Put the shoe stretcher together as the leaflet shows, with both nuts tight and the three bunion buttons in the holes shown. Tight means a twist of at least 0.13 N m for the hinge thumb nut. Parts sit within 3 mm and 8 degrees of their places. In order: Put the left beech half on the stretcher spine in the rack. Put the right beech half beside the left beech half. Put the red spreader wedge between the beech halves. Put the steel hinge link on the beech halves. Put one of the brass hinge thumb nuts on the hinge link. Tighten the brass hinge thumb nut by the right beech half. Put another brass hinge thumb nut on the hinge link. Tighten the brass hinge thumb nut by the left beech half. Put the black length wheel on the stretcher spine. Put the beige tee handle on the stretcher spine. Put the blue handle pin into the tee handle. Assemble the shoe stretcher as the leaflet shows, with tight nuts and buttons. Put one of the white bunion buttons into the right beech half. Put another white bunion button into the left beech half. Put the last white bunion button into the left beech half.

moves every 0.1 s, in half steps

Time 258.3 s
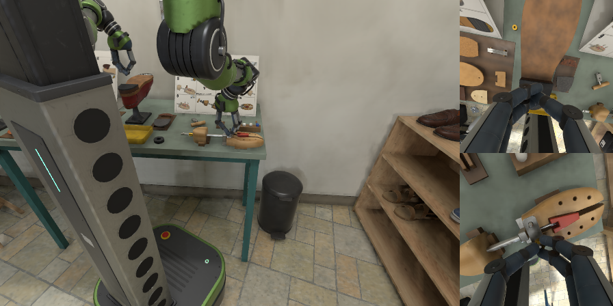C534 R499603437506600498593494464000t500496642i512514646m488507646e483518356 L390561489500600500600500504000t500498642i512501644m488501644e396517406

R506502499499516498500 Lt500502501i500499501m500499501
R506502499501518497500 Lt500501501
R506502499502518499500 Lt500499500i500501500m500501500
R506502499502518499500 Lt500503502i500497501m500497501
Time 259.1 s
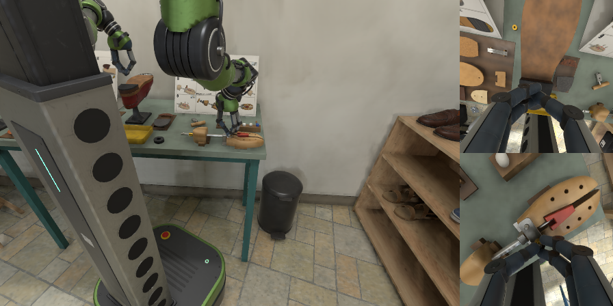C534 R499603438505600497584494446000t500496642i512514646m488507646e483518354 L390561489500600500600500504000t500500643i512499645m488499645e396517406

Lt500489493i500510495m500510495
Lt500496498i500504498m500504498
R504502498499502498500 Lt500497498i500503499m500503499
Lt500495497i500505498m500505498
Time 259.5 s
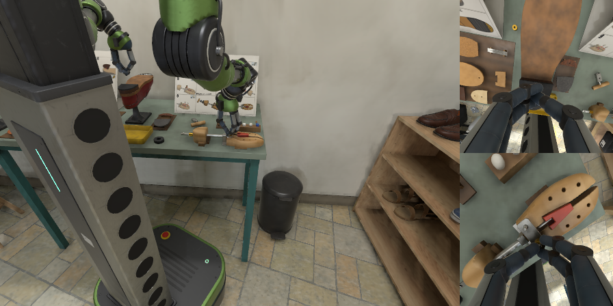C534 R499603438505600497581494442000t500496642i512514646m488507646e483518353 L390561489500600500600500504000t500498642i512501644m488501644e396517406

Lt500495497i500504498m500504498
R505502497 Lt500496498i500503498m500503498
Lt500497499i500502499m500502499
Lt500496498i500503499m500503499
Lt500494497i500505498m500505498
Lt500497498i500503499m500503499
Lt500499500i500501500m500501500
Lt500501500i500499500m500499500
hold
Lt500502501i500498501m500498501
Lt500494497i500505498m500505498
Lt500491495i500507496m500507496
Lt500497499i500503499m500503499
Lt500499500i500500499m500500499
Lt500497499i500502499m500502499
Lt500501500i500499500m500499500
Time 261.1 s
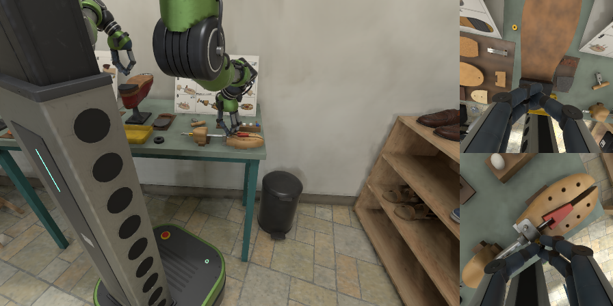C534 R499603438506600496581493442000t500496642i512514646m488507646e483518353 L390561489500600500600500504000t500499643i512501645m488501645e396517406

Lt500498499i500502499m500502499
hold
Lt500494497i500505498m500505498
Lt500495497i500504498m500504498
Lt500497498i500503499m500503499
Lt500499499i500502499m500502499
Lt500497499i500503499m500503499
Lt500495497i500504498m500504498
hold
Lt500499500i500501500m500501500
Lt500497499i500503499m500503499
Lt500496498
Lt500503502i500497501m500497501
Lt500505502i500496501m500496501
Lm500497501
Lt500502501i500499501m500499501
Lt500496497i500504498m500504498
Lt500495497
Lt500501500i500501500m500500499
Lt500495498i500505498m500505498
Lt500493496i500506497m500506497
Lt500494497i500505498m500505498
Lt500499500i500501500m500501500
Lt500498499i500501499m500501499
Lt500501500i500499500m500499500
Lt500503502i500497501m500497501
Lt500496498i500503498m500503498
Lt500493496i500506497m500506497
Lt500498499i500502499m500503499
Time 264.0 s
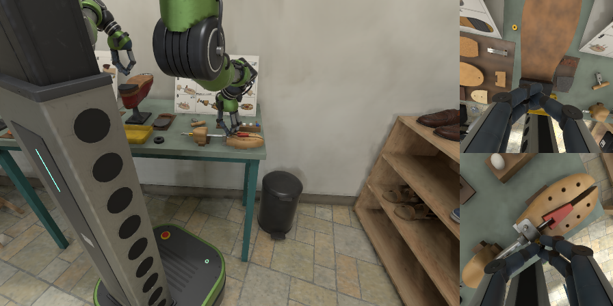C534 R499603438506600496581493442000t500496642i512514646m488507646e483518353 L390561489500600500600500504000t500498642i512501644m488501644e396517406

Lt500495497i500504498m500505498
Li500505498
Lt500497499i500503499m500503499
Lt500497498
Lt500498499i500502499m500502499
Lt500501500i500499500m500499500
Lt500499500i500501500m500501500
Lt500497499i500503499m500503499
Lt500494497i500505498m500505498
Lt500503502i500498501m500498501
Lt500506503i500495502m500495502
R505502497500504500500
R505502497500508500500 Lt500506502
R505502497500512500500
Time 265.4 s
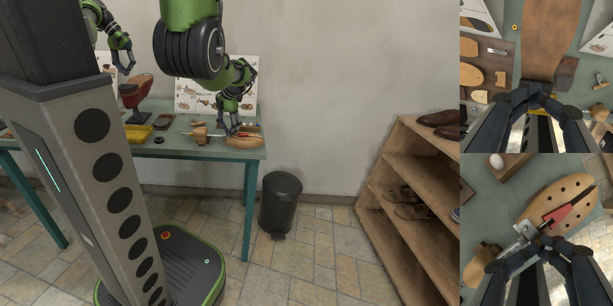C534 R499603438505600496580493441000t500496642i512514646m488507646e483518353 L390561489500600500600500504000t500500643i512499645m488499646e396517406

R505502497502512499500
R505502497502512499500 Lt500501500i500500499m500500499
R505502497502512499500 Lt500498499i500502499m500502499
R505502497500510500500 Lt500496498i500504498m500504498
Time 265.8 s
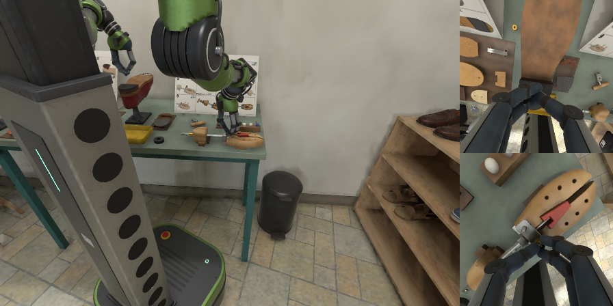C534 R499603438505600496576494436000t500496642i512514646m488507646e482518352 L390561489500600500600500504000t500499643i512500644m488500645e396517406

Lt500492496i500507497m500507497
Lt500495497i500505498m500505498
Lt500497499i500502499m500502499
Lt500499500i500501500m500501500
Li500501500m500500499
Lt500502501i500498501m500498501
Lt500505502i500496501m500496501
Lt500503501i500498501m500498501
Lt500501500i500500499m500501500
Lt500496498i500504498m500504498
hold
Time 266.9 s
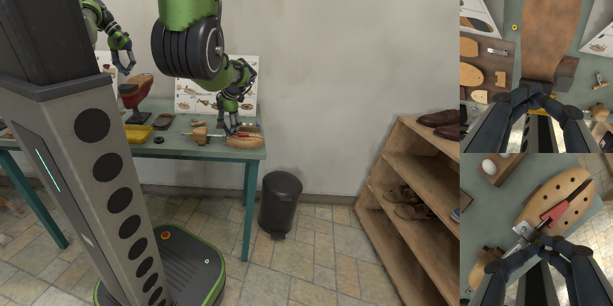C534 R499603438505600496575494434000t500496642i512514646m488507646e482518352 L390561489500600500600500504000t500499642i512501644m488501644e396517406

Lt500495497i500504498m500505497
Lt500496498m500503498
hold
Lt500494497i500505498m500505498
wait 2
Lt500498499i500502499m500502499
Lt500499500i500501500m500501500
hold
Lt500499500i500501500m500501500
Lt500505502i500496501m500496501
Lt500506503i500495502
Lm500496501
Lt500499499i500501499m500501499
Lt500501500i500501500m500501500
Lt500501500
Lt500495498i500505498m500505498
Lt500498499i500502499m500502499
Lt500501501i500499500m500499500
Lt500505502i500496501m500496501
Lt500503502i500498501m500498501
Lt500501500i500501500m500501500
Lt500498499i500503499m500503499
Lt500503501i500499500m500499500
hold
Lt500502501
Lt500496498i500503498m500503498
Lt500495497i500505498m500505498
hold
Lt500495497i500505498m500505498
Lt500496498i500503498m500503498
Lt500498499i500502499m500502499
R505502497499506498500 Lt500497499
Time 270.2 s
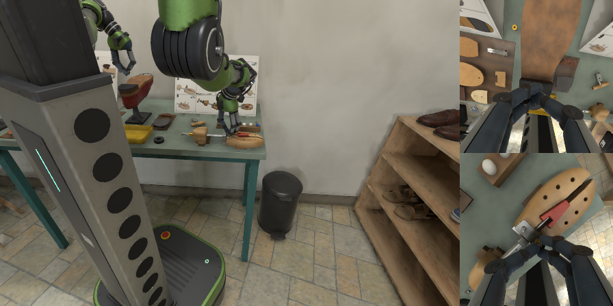C534 R499603438505600496575494434000t500496642i512514646m488507646e482518352 L390561489500600500600500504000t500499642i512501644m488501644e396517406

R505502497499510498500 Lt500495497i500504498m500504498
R505502497500514500500
R505502497502516499500 Lt500497499i500502499m500503499
R505502497502516499500 Lt500495498i500504498m500504498
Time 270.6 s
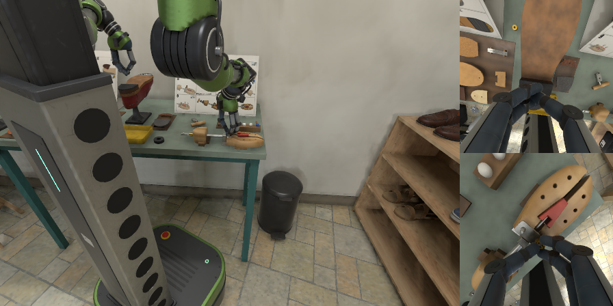C534 R499603438505600495570494429000t500496642i512514646m488507646e482518351 L390561489500600500600500504000t500499642i512501644m488501644e396517406

R505502497500516500500
R505502497500516500500 Lt500499500i500501500m500501500
R505502497499516498500 Lt500501500i500499500m500499500
R505502497501514497500 Lt500503501i500498501m500498501
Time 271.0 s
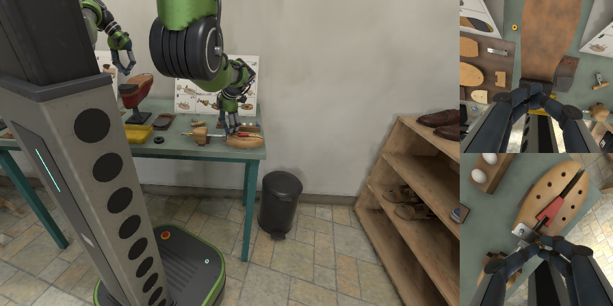C534 R499603438504600495563493423000t500496642i512514646m488507646e482517351 L390561489500600500600500504000t500499643i512500645m488500645e396517406

R505502497502514499500 Lt500504502i500497501m500497501
R505502497500514500500 Lt500496498i500504498m500504498
R505502497500514500500
R505502497500510500500 Lt500498499i500502499m500503499
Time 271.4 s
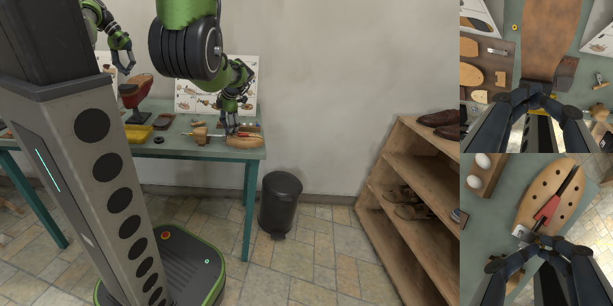C534 R499603438504600495557493418000t500496642i512514646m488507646e482517350 L390561489500600500600500504000t500499642i512501644m488500645e396517406

Li500502499m500502499
hold
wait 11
R501500497500500500500
hold
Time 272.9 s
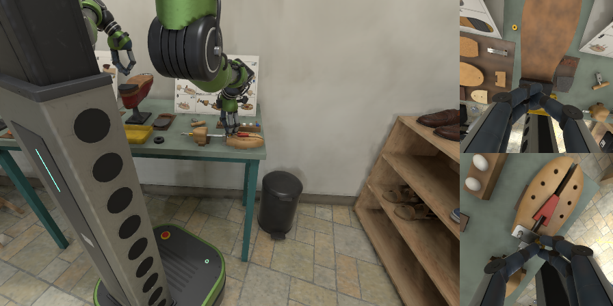C534 R499603439504600495556494417000t500496642i512514646m488508646e482517350 L390561489500600500600500504000t500499643i512501644m488500645e396517406

hold
hold
R499500498500500500500
hold
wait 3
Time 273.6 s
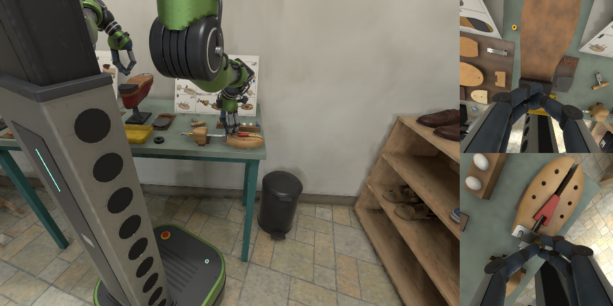C534 R499603439503600494556493418000t500496642i512514646m488508646e482517350 L390561489500600500600500504000t500499643i512501644m488500645e396517406

R501500497t500518489i500483492m500483490
R505502496502502499500t500506496i500491496m500493495
R507502497501504497500t500490502i500501500m500506500
Rt500484504i500505501m500511501
Rt500482504i500507501m500513501
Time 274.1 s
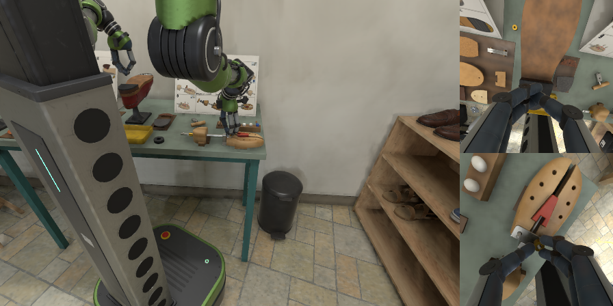C534 R500604438504600495555493417011t500487644i512516646m488513646e482517350 L390561489500600500600500504000t500498642i512501644m488501644e396517406

Rt500485502i500506501m500513501
Rt500492501i500502500m500505500 Li500501500m500501500
Rt500498501m500501500 Lt500501500i500500501m500499500
Rt500502500m500498500 Lt500502501i500499501m500499501
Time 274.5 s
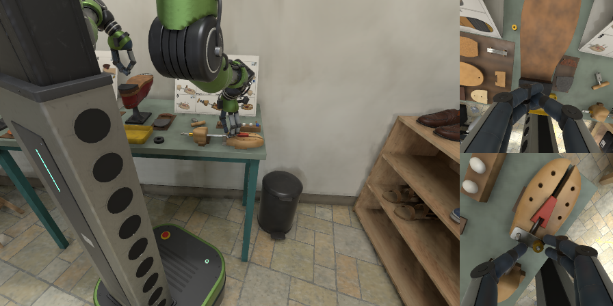C534 R500604438504600495555493417026t500477646i512519646m488520646e482517350 L390561489500600500600500504000t500498642i512502644m488502644e396517406

Rt500503500 Lt500504502i500497501m500497501
R501494497 Lt500501501i500499500m500499501
R503482497 Lt500502501i500498501m500498501
R508466498 Lt500499500i500501500m500501500
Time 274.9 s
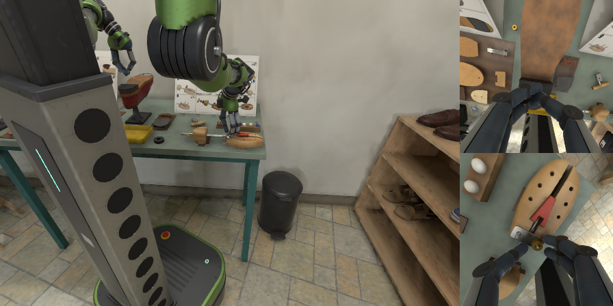C534 R500602438505600495555493417023t500479646i512519646m488519646e481517349 L390561489500600500600500504000t500500643i512500645m488500645e396517406

R514450502503502501500 Lt500501500i500499500m500499500
R528448507503506503500 Lt500502501i500498501
R550458517503508503500 Lt500504502i500496501m500497501
R570472523503510503500 Lt500497499i500502499m500502499
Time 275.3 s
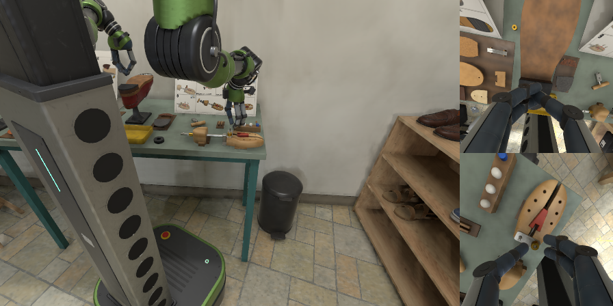C534 R506594440503600497552496415023t500479646i512519646m488519646e480517349 L390561489500600500600500504000t500501644i512499645m488499645e396517406

R581482527503510501500 Lt500498499i500502499
R582486526503510501500 Li500502499m500501499
R581486527503512501500 Lt500502501i500499501m500499501
R579488527502512499500 Lt500501500i500500501m500500501
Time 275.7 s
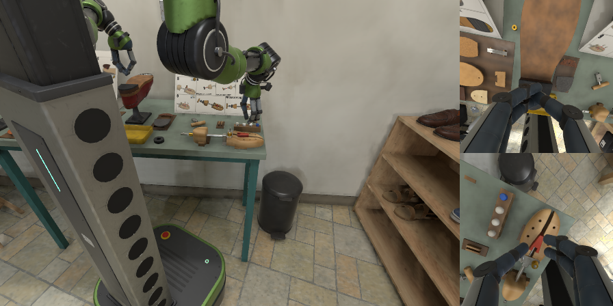C534 R521591445501600498546498411023t500479646i512519646m488519646e483518358 L390561489500600500600500504000t500500643i512500645m488499645e396517406

R580490529502512499500 Lt500499500i500501500m500501500
R580492529502512499500 Lt500504502i500497501m500497501
R582492530502512499500 Lt500505502i500496501m500496501
R582492530502514499500
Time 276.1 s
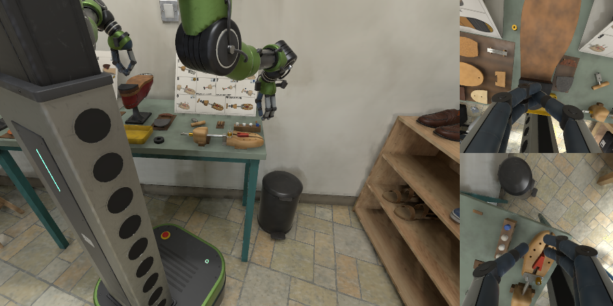C534 R536590451501600499539499408023t500479646i512519646m488519646e489518367 L390561489500600500600500504000t500502644i512499646m488498646e396517406

R580492529502514499500 Lt500503501i500498501m500498501
R577492528502512499500 Lt500494497i500504498m500505498
R572492526502510499500 Lt500492496i500507497m500507497
R564494523502510499500 Lt500495497i500504498m500505498
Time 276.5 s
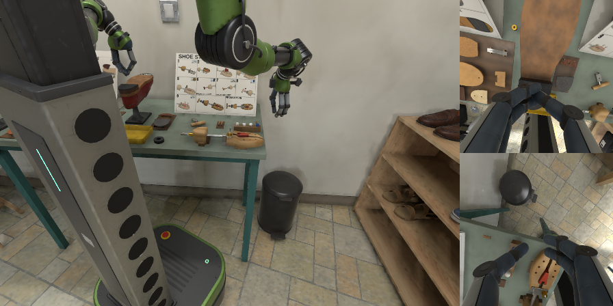C534 R550589456501600500532500405023t500479646i512519646m488519646e497517376 L390561489500600500600500504000t500501643i512499645m488499646e396517406

R550496518502508499500 Lt500498499i500502499m500502499
R535496513502506499500
R519496507 Lt500495498i500504498m500504498
hold
